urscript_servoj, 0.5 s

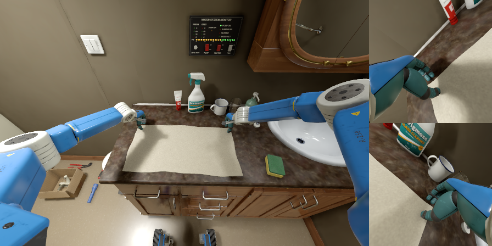R joints 83 49 -120 75 -129 24 -94, 692 -257 837, 0 0 -100, 100 -4 0, 33, tips 15 23 125, 21 71 125, 4 70 125. L joints 54 47 -66 68 51 -41 41, 713 255 836, 0 0 -100, -100 4 0, 33, tips 15 -23 124, 21 -71 125, 4 -70 125. Torso joints 660. Base. Head 0 46. Camera 135 0 1452, 70 0 -72, 0 -100 0
servoj([1.4480, 0.8494, -2.0956, 1.3137, -2.2449, 0.4262, -1.6391]) # right
rq_move(168) # right
set_thumb([0.015, 0.023, 0.125]) # right
set_index([0.021, 0.071, 0.125]) # right
set_middle([0.004, 0.070, 0.125]) # right
servoj([0.9420, 0.8263, -1.1557, 1.1798, 0.8874, -0.7229, 0.7207]) # left
rq_move(168) # left
set_thumb([0.015, -0.023, 0.124]) # left
set_index([0.021, -0.071, 0.125]) # left
set_middle([0.004, -0.070, 0.125]) # left
set_torso([0.660])
set_base([0.000, 0.000, 0.0000])
set_head([0.0005, 0.7982])

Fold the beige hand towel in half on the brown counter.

servoj([1.4366, 0.8383, -2.0954, 1.2968, -2.2451, 0.4202, -1.6402]) # right
rq_move(184) # right
set_thumb([0.016, 0.029, 0.124]) # right
set_index([0.021, 0.067, 0.125]) # right
set_middle([0.004, 0.065, 0.125]) # right
servoj([0.9381, 0.8167, -1.1568, 1.1638, 0.8864, -0.7147, 0.7162]) # left
rq_move(179) # left
set_thumb([0.015, -0.026, 0.124]) # left
set_index([0.021, -0.067, 0.125]) # left
set_middle([0.004, -0.066, 0.125]) # left
set_base([0.000, 0.000, -0.0001])
